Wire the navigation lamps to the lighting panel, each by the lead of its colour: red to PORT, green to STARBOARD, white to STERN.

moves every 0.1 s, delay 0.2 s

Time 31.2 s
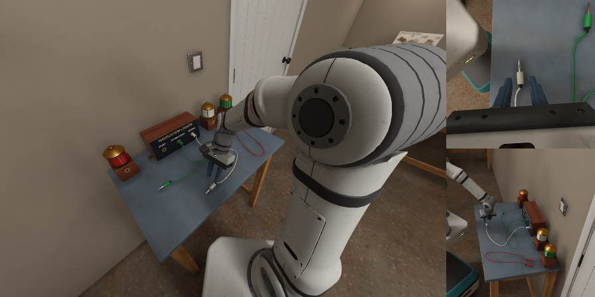C545 R491629337473591470422498563029e532521284

hold
R500500500
R499505500
R499511499
R499517499500501499500
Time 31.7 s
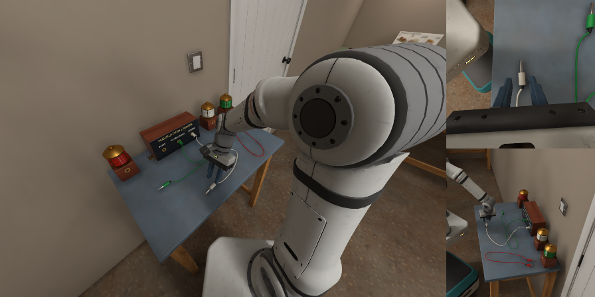C545 R491630337473591470423498563029e532521285

R499520500
R499519501500501500500
R500517500
R500512500
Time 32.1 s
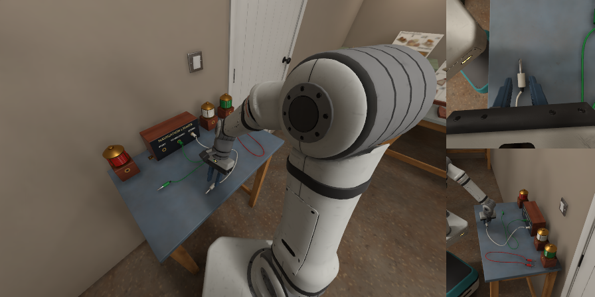C545 R491638337474592470423499564029e529522289

R500508500
hold
hold
R500500500500500500471
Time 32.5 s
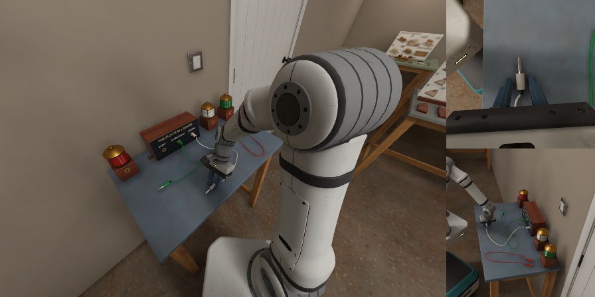C545 R491642337473592470424499564029e528523292

hold
hold
hold
hold
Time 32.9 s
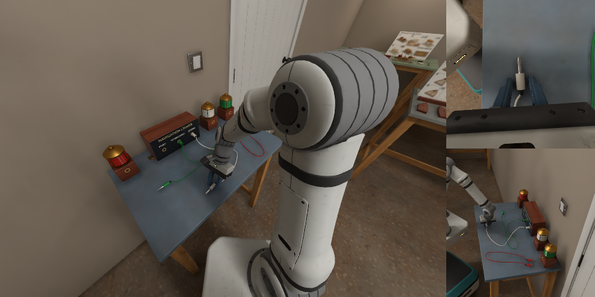C545 R491642337473592470424499564019e528523292

hold
R501499500
R501495500
R500490499
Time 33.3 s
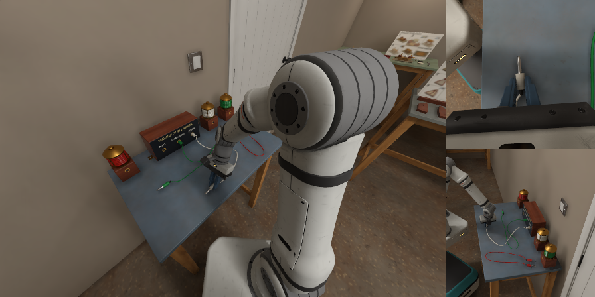C545 R491642337473592470424499564014e529523292

R500483499
R500480500
R500481500
R499485500
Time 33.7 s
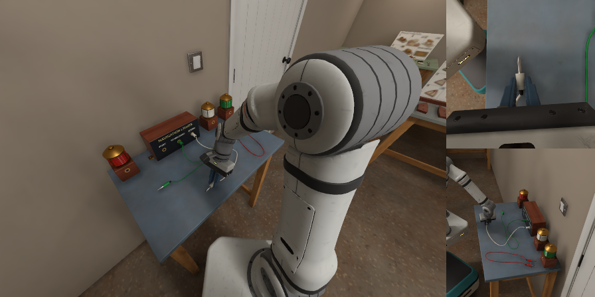C545 R491634337473592470424499564014e530522288

R499492500
R500497500
hold
hold
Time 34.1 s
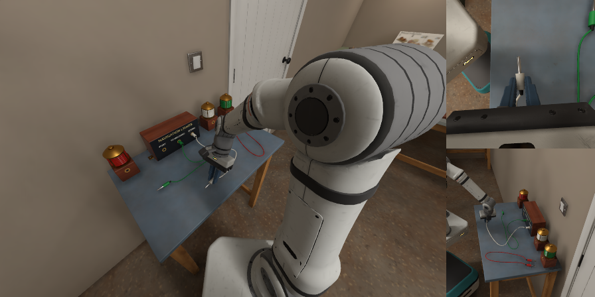C545 R491631337473592470424499564014e531521285

R501498507500504500500
R501495516500509500500
R502492526500514500500
R503491534500520500500
R505492543500525500500
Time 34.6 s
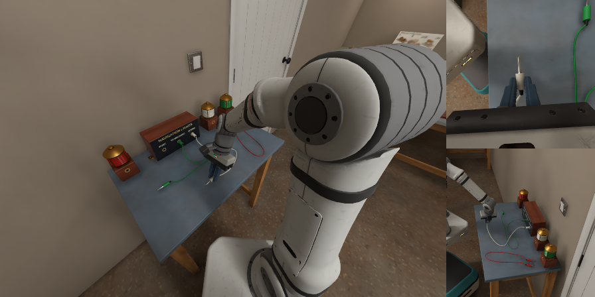C545 R491629343470592473432499573014e532521287

R507494549501529500500
R509496551501531500500
R511497549500532500500
R512498549500532500500
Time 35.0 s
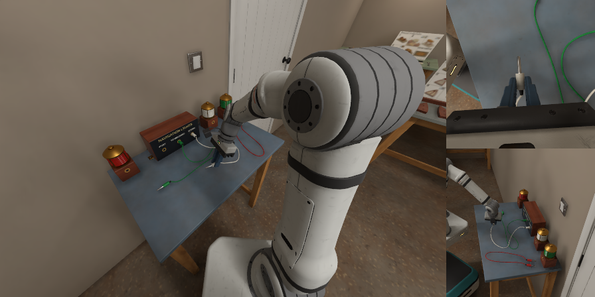C545 R495627363462592488467499595014e533523294

R512499548501532500500
R512500549501531500500
R512500551501531500500
R511502554500532500500
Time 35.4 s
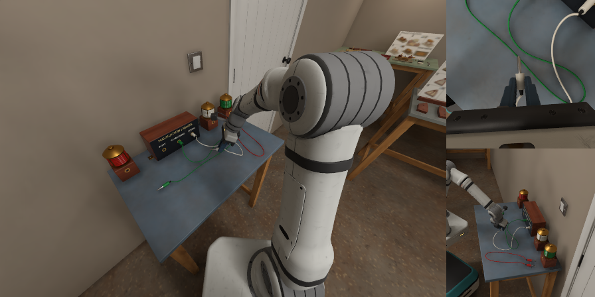C545 R500626380460591504509499600014e534526301

R509503556500532500500
R503506558501528499500
R497508557501523499500
R493508549501517500500
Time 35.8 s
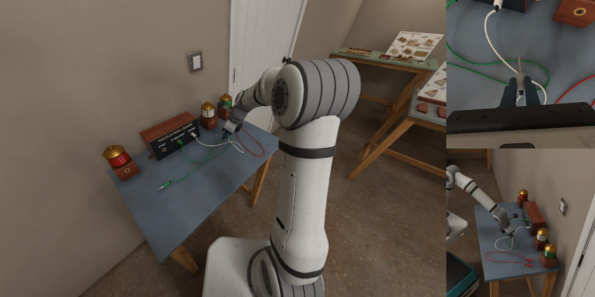C545 R504628406467592523557499582014e533532313

R492507538501512500500
R492505525501507500500
R492503515
R495501506
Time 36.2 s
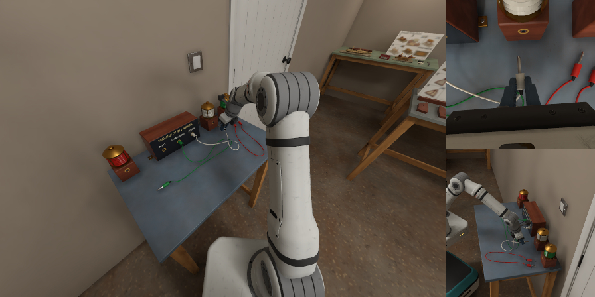C545 R501631423473592529572499570014e530540324

hold
hold
hold
R495500504
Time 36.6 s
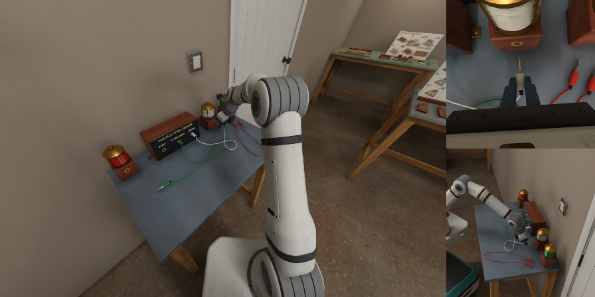C545 R499631425473591530572499570014e529541326

R490499508
R490500508
R492500507
R492500508
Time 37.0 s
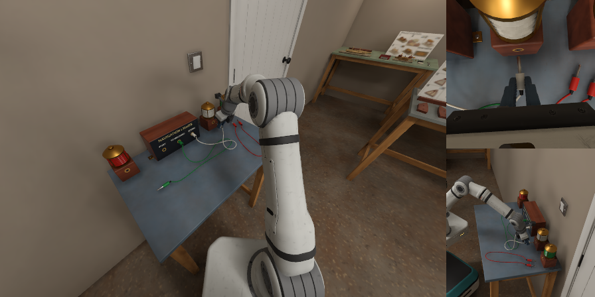C545 R496631428473592530572499570014e528543328

R490500509
R489500509
R489500509501500501500
R489500509
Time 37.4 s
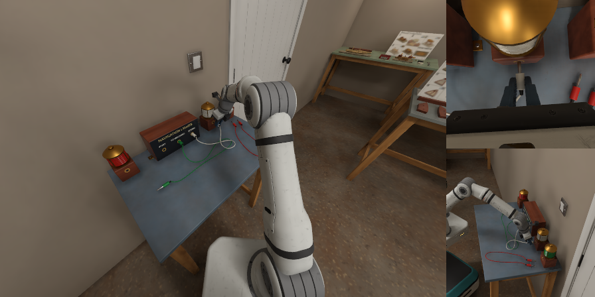C545 R492631431473592530572499569014e526546331

R489500509
R489500509
R490501508502500502500
R492501506502500502500
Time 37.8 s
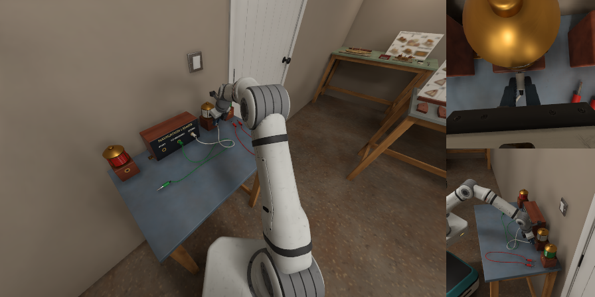C545 R490631434473592530572499569014e524548334

hold
hold
R495500503501500501500
R498500501
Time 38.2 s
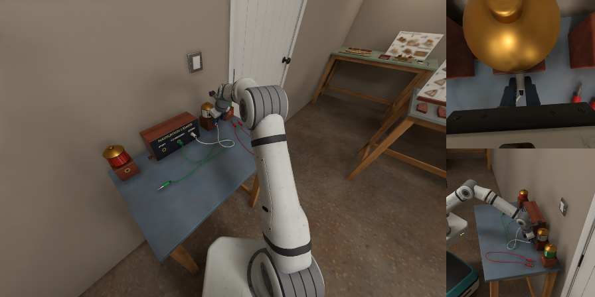C545 R489631434473592530572499569014e524549334

R499500499501500501500
R501500497
hold
hold
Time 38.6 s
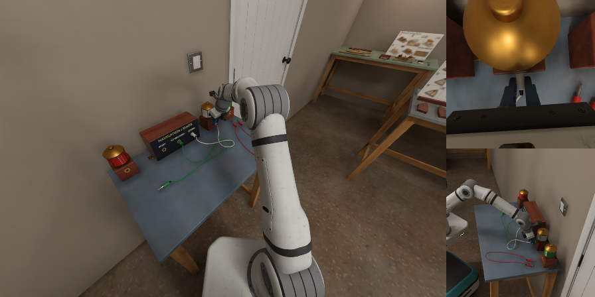C545 R490631434473591531572498569014e525548332

R501500497499499499515
hold
hold
hold
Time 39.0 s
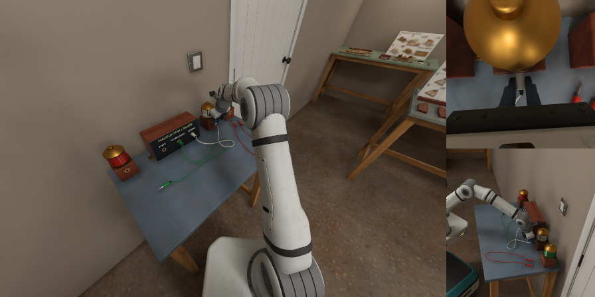C545 R490632433473591530572498569024e524547332

hold
R500499500
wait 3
R502493498
R505486496
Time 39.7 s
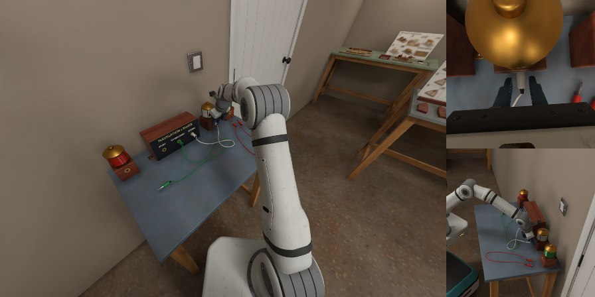C545 R490631433473592530572498570029e524547332

R511479495500501500500
R516478498500503501500
R525482505500506501500
R534489512501509501500
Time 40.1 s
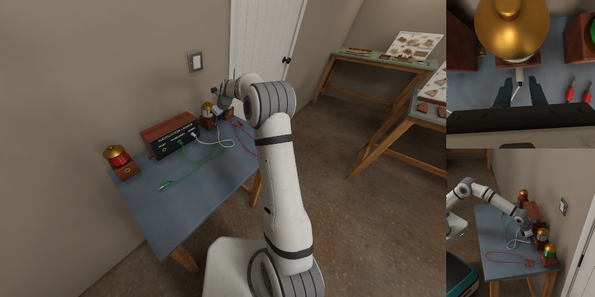C545 R495624432473591531573499568029e527544329

R543497518502511501500
R547502521502513502500
R546508522502514502500
R542513520502513501500
